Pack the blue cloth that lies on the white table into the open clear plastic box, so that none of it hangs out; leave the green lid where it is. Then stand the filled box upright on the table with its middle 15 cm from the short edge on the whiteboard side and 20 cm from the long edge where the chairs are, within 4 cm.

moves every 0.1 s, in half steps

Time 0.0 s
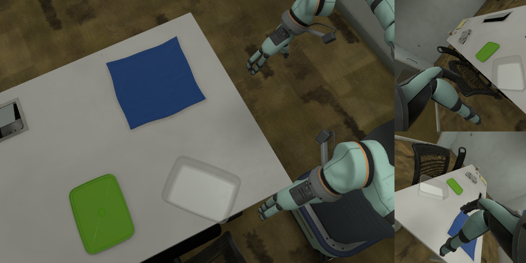C570 R541700369501600499410500456081t513490603i518589604m503589605e604680436 L539686278500600500589500545081t513510603i518411604m503411605e610636231

R504496499 L504496499
hold
Re491516498
Re485528495
R492504502500502500500
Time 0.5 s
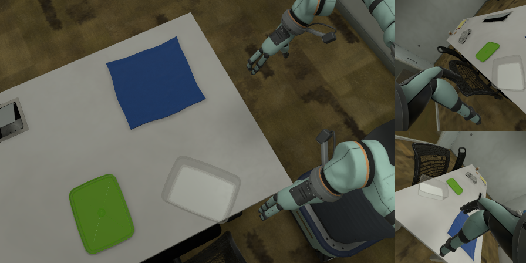C570 R541700369501600499410500456081t513490603i518589604m503589605e602683435 L539685278500600500589500545081t513510603i518411604m503411605e610636232

R475518509500506500500
R457532517500512502500e485520495 Le498502502
R439544523500518502500e480524492 Le498502502
R430552527500520502500
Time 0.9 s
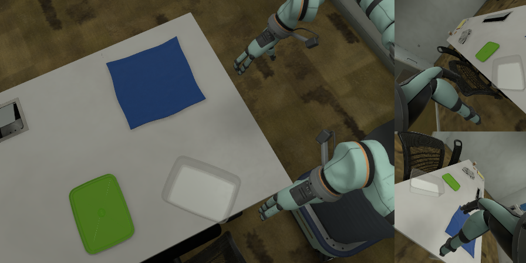C570 R531708373501600499407501464081t513490603i518589604m503590605e599687434 L539686278500600500589500545081t513510603i518411604m503411605e610636232

R426554529500520502500
R427554531500520502500
R427556531500520502500
R427558531500520502500
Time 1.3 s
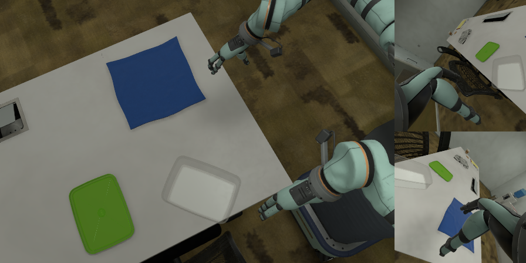C570 R514721379501600499402501478081t513490603i518589604m503590605e593686432 L539685278500600500589500545081t513510603i518411604m503411605e610636232

R425558532501520504500e461514479
R423556530501520504500
R424556530501522504500
R424558530501522504500
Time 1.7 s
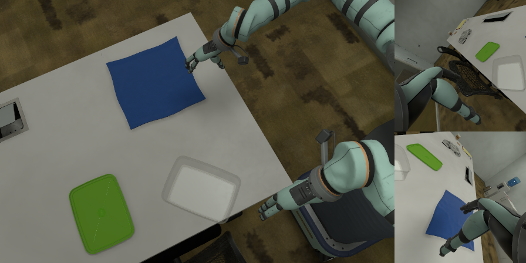C570 R497734386501600500400501494081t513490603i518589604m503590605e584690427 L539685278500600500589500545081t513510603i518411604m503411605e610635232

R420558529499520504500
R420558527500520502500
R421558524500522502500
R429556523501524504500
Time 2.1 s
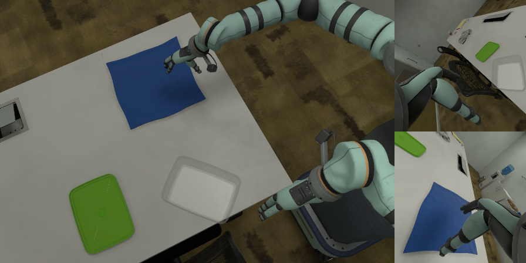C570 R479748393501600499400501510081t513490603i518589604m503590605e573703415 L539685278500600500589500545081t513510603i518411604m503411605e611635232

R441550520503524504500
R453548518503520504500
R458550515
R469554510 L504498499
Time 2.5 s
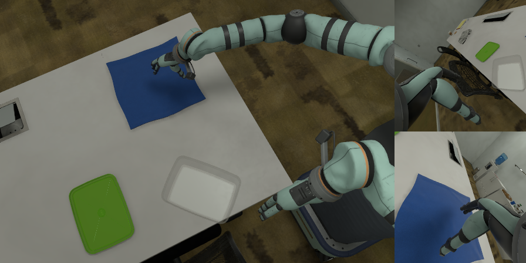C570 R467760397501600499403501522081t513490603i518589604m503590605e563709401 L539685278500600500589500545081t513510603i518411604m503411605e611635232

R481554506e473520450
R492538502
R500516500
R502498500
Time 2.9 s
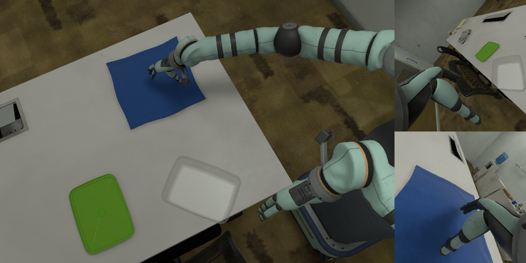C570 R464769398500600499403500523081t513490603i518589604m503590605e560711395 L539686278500600500589500545081t513510603i518411604m503411605e611636232

hold
hold
R504518499t500505501i500495501m500495500
R504538499
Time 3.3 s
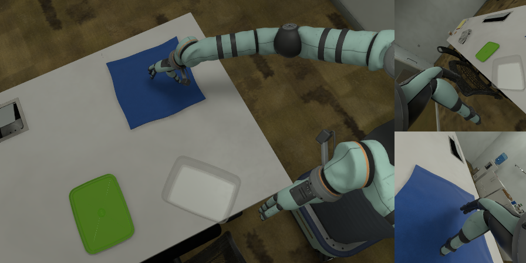C570 R464771398500600499403500523081t513491604i518588605m503589605e559712393 L539686278500600500589500545081t513510603i518411604m503411605e611636232

R504540497i500495501m500495500
R503532495t500506500i500495500m500495500
R504516497t500506500i500495500m500495500
R506502499m500495500
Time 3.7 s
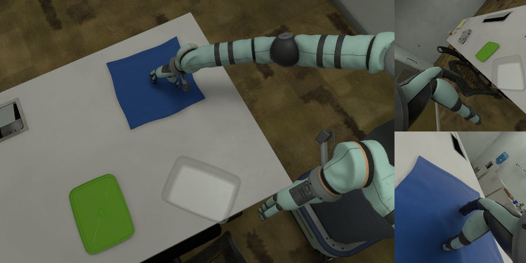C570 R463778398499600499403499523073t513497604i518581605m503583605e557713388 L539686278500600500589500545081t513510603i518411604m503411605e611636232

Rt500506500i500495500m500494500
Rt500507500i500494500
Rt500507500m500494500
Rt500507500i500494500m500494500
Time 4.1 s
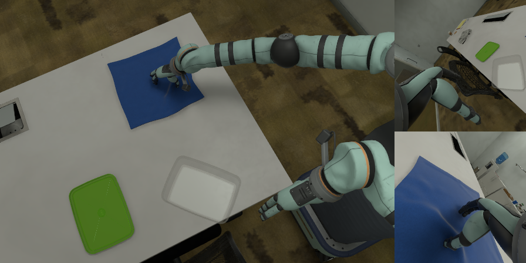C570 R463778398499600500403499523065t512501604i518577605m503578605e557713387 L540686278500600500589500545081t513510603i518411604m503411605e610636232

Rt500507500i500494500
Rt500507501i500494501m500495501
Rt500507501i500494501m500495501
Ri500494500m500495500
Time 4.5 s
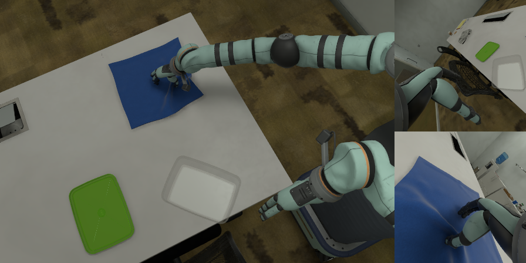C570 R463778398499600500403499523054t512506604i518572606m503573605e557713387 L540686278500600500589500545081t513510603i518411604m503411605e610636232

Ri500496500m500495500
R506502499i500496500m500495500
Ri500495500m500495500
R504502501t501504500m500495500
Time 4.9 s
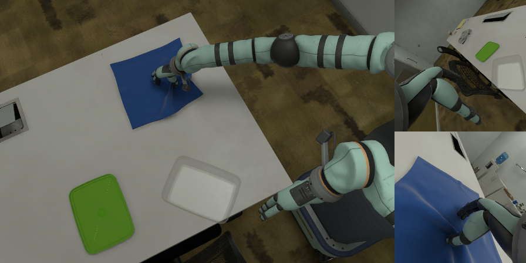C570 R463778398499600500403499523048t512507605i517568606m503568605e557713387 L540686278500600500589500545081t513510603i518411604m503411605e610636232

R504500501i500495500m500495500
Rt501499500i500495500m500495500
R506498499i500495500m500495500
Ri500495500m500495500
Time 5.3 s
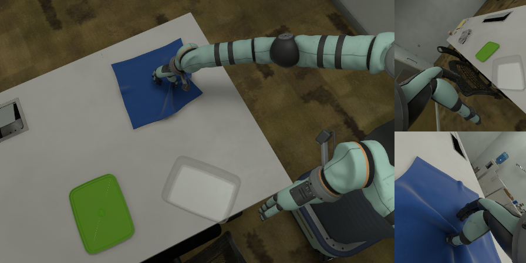C570 R463778398499600500403500523042t512508605i517563605m503563605e557713387 L539686278500600500589500545081t513510603i518411604m503411605e610636232

Ri500495500m500495500
Ri500495500m500495500
Ri500494500m500495500
Ri500494500m500495500
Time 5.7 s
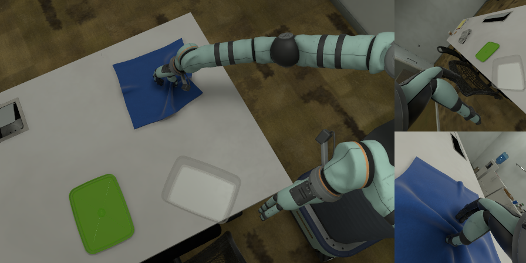C570 R463778398499600500403499523038t512507605i517558606m503558605e557713388 L539686278500600500589500545081t513510603i518411604m503411605e610636232

Ri500494500m500495500
Ri500494500m500495500
Ri500494500m500495500
Ri500494500m500495500
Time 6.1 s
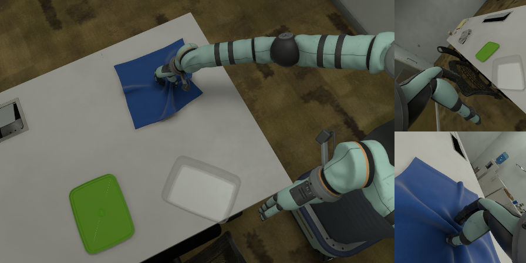C570 R463778398499600500403499523032t513507605i517551606m503552605e557713388 L539686278500600500589500545081t513510603i518411604m503411605e610636232

Ri500493500m500495500
Ri500493500m500495500
Ri500493499m500495500
Ri500493498m500495500
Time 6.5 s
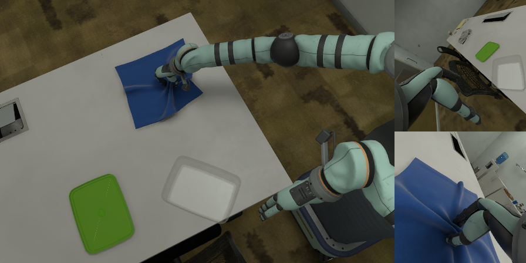C570 R463778398499600500403499523025t513507605i518543606m503546605e557713388 L539686278500600500589500545081t513510603i518411604m503411605e610636232

Rm500495500
Ri500497499m500495500
Rt500508500m500498500
Rt501521497i499491496m501496498
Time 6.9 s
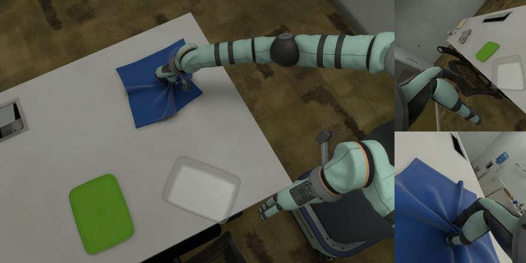C570 R463778398500600500403500523019t513508605i518539604m503540605e557713388 L539686278500600500589500545081t513510603i518411604m503411605e611636232

Rt502533492i497483491m501493495
Rt503537488i496481489m501489494
Ri496484490
Rm500490495
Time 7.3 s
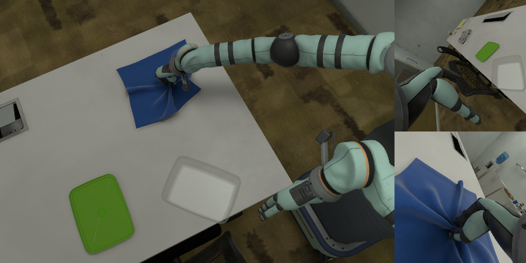C570 R463778398500600500403500523005t512518604i517535603m504537604e557713388 L539686278500600500589500545081t513510603i518411604m503411605e611636232

Rt504533488i497484490
Rt504533487
hold
R504496499t503533487i497482489
R504492499
R506484499
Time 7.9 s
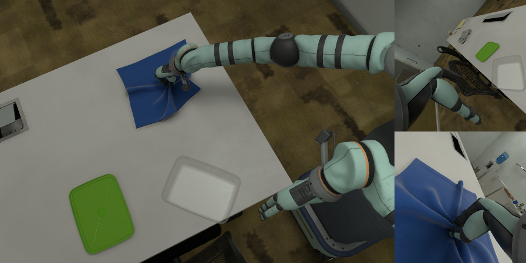C570 R463778398500600500403500523005t513519604i517536603m504537604e557713388 L539686278500600500589500545081t513510603i518411604m503411605e610636232

R508472498500496500500
R509458496500492500500 L504496499
R509442494500488500500
R507426493500486500500t503533487
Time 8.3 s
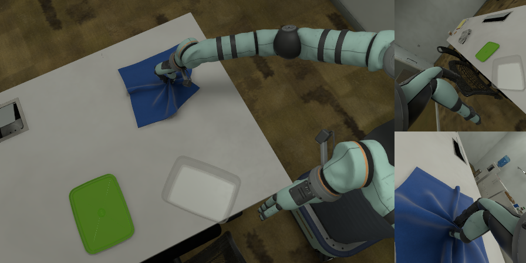C570 R464770397500600500401500517005t513519604i517537603m504537604e560712395 L539686278500600500589500545081t513510603i518411604m503411605e611636232

R507412493498482500500
R507402493498480500500
R506394489500478500500t503533487
R505390487500476500500
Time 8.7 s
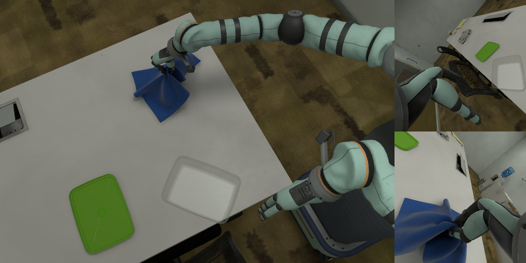C570 R464750396499600500400499503005t514520604i517537604m504537604e562705402 L539686278500600500589500545081t513510603i518411604m503411605e611636232

R507390486500476500500
R509392484500476498500
R510394478500476498500
R512394469498474500500
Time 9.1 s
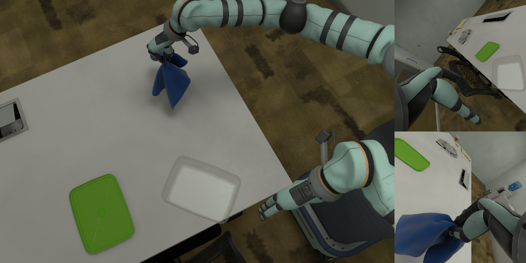C570 R466727392500600500401500485004t515520604i517537604m504537604e561696404 L539686278500600500589500545081t513510603i518411604m503411605e611636232

R515400456498474500500
R517408443500472500500
R520422430500468500500
R527440421500466498500
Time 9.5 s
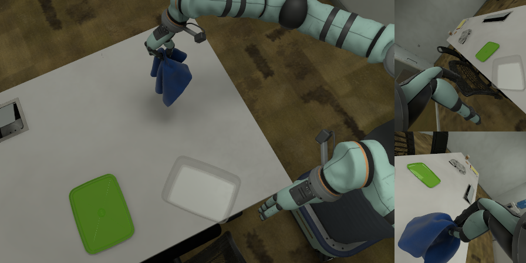C570 R468710382499600500406499467004t516520604i517537604m504536604e558690402 L539686278500600500589500545081t513510603i518411604m503411605e611636232

R531458412500466498500
R534474405498466500500
R535486401498468500500
R534492399500470498500
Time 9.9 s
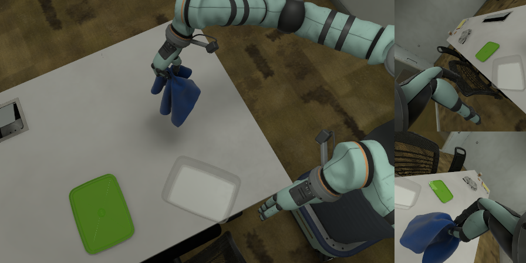C570 R475703360499600500419499442004t517520604i517538604m504536604e555690399 L539686278500600500589500545081t513510603i518411604m503411605e611636232

R536494397500472498500
R538492396498472498500
R536492399498472500500
R536494399498472500500
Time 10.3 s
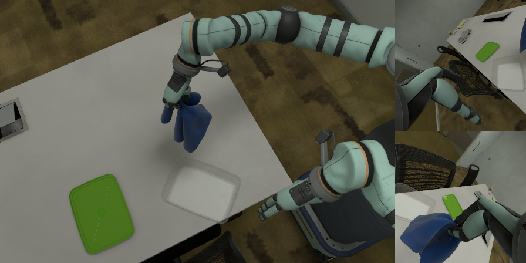C570 R483702338500600500433500426003t518521604i517538604m504535604e552691391 L539686278500600500589500545081t513510603i518411604m503411605e611636232

R534496399500472498500
R533498401500474498500t499532487
R533500401498474500500
R530498408498476500500
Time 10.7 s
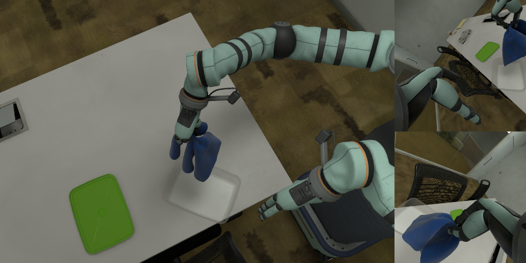C570 R490702316500600500449500414003t519521604i517538604m504535604e548692380 L539686278500600500589500545081t513510603i518411604m503411605e611636232

R527496421500480500500
R522496436500482500500
R517496456498486500500
R514496470498492500500
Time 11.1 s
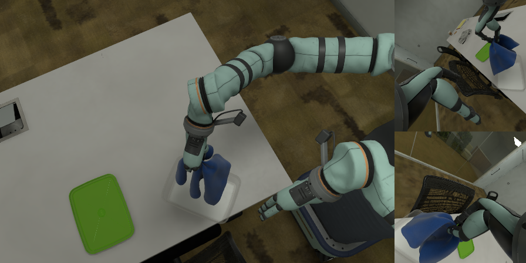C570 R494702302501600500461500408003t519521604i517538604m504535603e546692370 L539686278500600500589500545081t513510603i518411604m503411605e610636232

R507496486
hold
hold
hold
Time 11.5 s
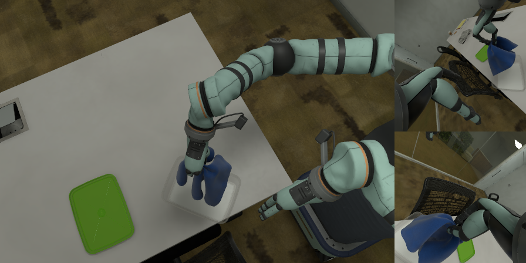C570 R494702300501600500463500407003t519521604i517538604m504535603e545692369 L539686278500600500589500545081t513510603i518411604m503411605e610636232

R504496499
R506494499
R506492499
R506494499
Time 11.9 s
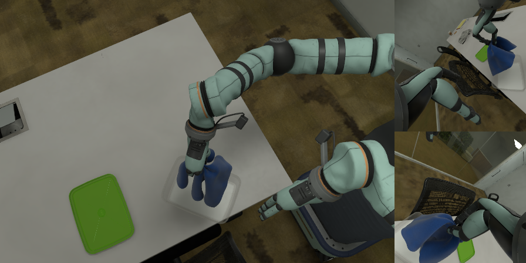C570 R495702300501600500463500407003t519521604i517538604m504535603e545692369 L539686278500600500589500545081t513510603i518411604m503411605e610636232

hold
hold
hold
hold
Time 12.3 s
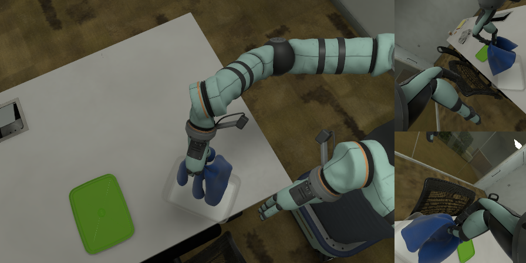C570 R495702300501600500462500407003t519521604i517538604m504535603e545692369 L539686278500600500589500545081t513510603i518411604m503411605e610636232

hold
hold
hold
hold
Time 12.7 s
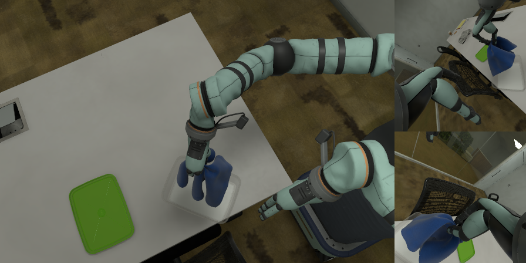C570 R495702300501600500463500407003t519521604i517538604m504535603e545692369 L539686278500600500589500545081t513510603i518411604m503411605e610636232

hold
hold
hold
hold
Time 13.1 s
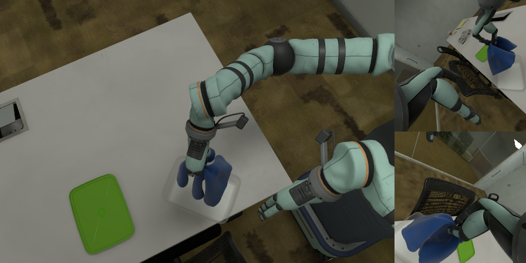C570 R495702300501600500463500407003t519521604i517538604m504535603e545692369 L539686278500600500589500545081t513510603i518411604m503411605e610636232

hold
hold
hold
hold
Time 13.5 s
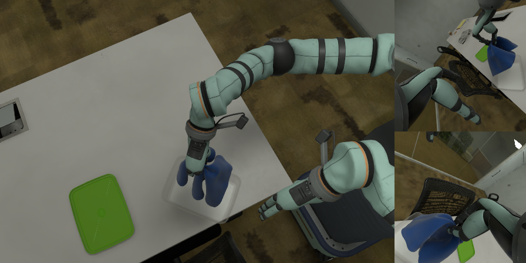C570 R495702300501600500463500407003t519521604i517538604m504535603e545692369 L539686278500600500589500545081t513510603i518411604m503411605e610636232

hold
hold
hold
hold
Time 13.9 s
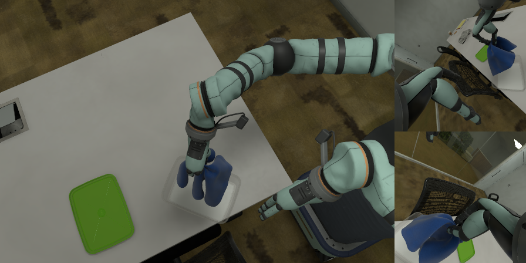C570 R495702300501600500463500407003t519521604i517538604m504535603e545692369 L539686278500600500589500545081t513510603i518411604m503411605e610636232

hold
hold
hold
hold
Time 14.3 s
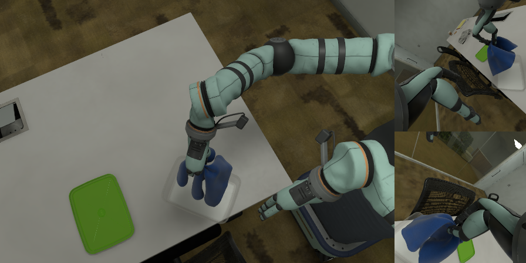C570 R495702300501600500463500407003t519521604i517538604m504535603e545692369 L539686278500600500589500545081t513510603i518411604m503411605e610636232

hold
hold
hold
hold
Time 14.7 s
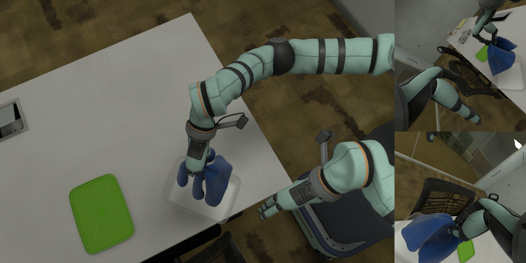C570 R495702300501600500463500407003t519521604i517538604m504535603e545692369 L539686278500600500589500545081t513510603i518411604m503411605e610636232

hold
R502506502500508500500
R503518505500516500500
R504528507500522500500
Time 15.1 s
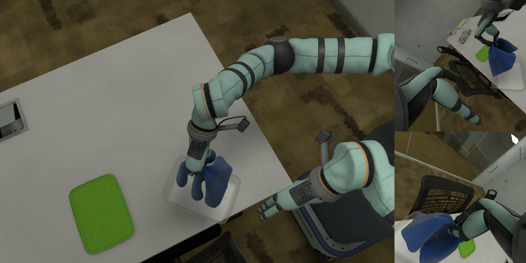C570 R495704300501600500457500410003t519521604i518538604m504535603e546693371 L539686278500600500589500545081t513510603i518411604m503411605e610636232

R501538506500522500500
R498556500500514500500
R497572496
R496580493
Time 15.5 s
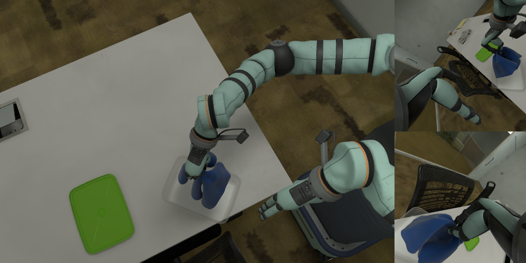C570 R494719301501600499447500415003t519521604i518538604m504535604e548700373 L539686278500600500589500545081t513510603i518411604m503411605e610636232

R496582489
R497580484
R498576482500500502500
R498578482e515544474
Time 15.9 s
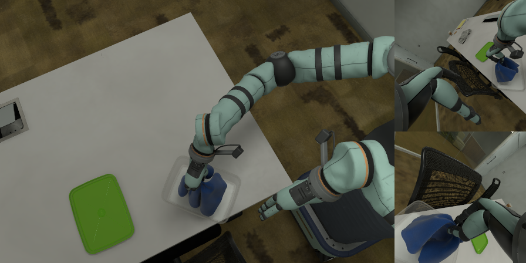C570 R492737297501600500448500415003t519521604i518538604m504535604e551709371 L539686278500600500589500545081t513510603i518411604m503411605e610636232

R497580486
R501576496
R505570505
R506566511
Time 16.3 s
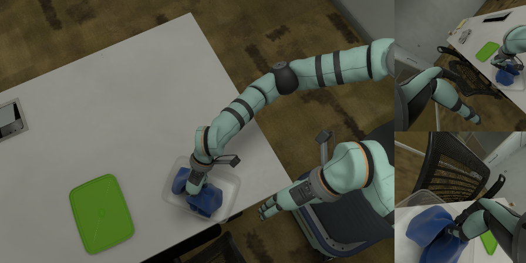C570 R492755297501600500448500415003t519521604i518538604m504535604e554718368 L539686278500600500589500545081t513510603i518411604m503411605e610636232

R506562511
R506558509
R506554509
R505548505
